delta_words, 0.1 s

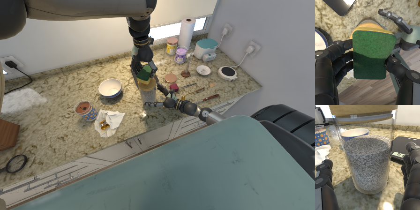R -24 553 401, -88 8 47, 47 0 88, 126, tips 0 -75 145, 23 74 147, 0 74 147, -23 74 147. L -62 398 424, 0 100 0, 88 0 -47, 48, tips 0 36 145, 23 -30 147, 0 -30 147, -23 -30 147. Camera 642, 0 86 51, 100 0 0

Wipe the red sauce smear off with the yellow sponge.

R left 20 down 2 away 10 tipaway 0t500500500i500500500m500500500r500500500 L right 0 close 15t500495500i500503499m500504500r500503500
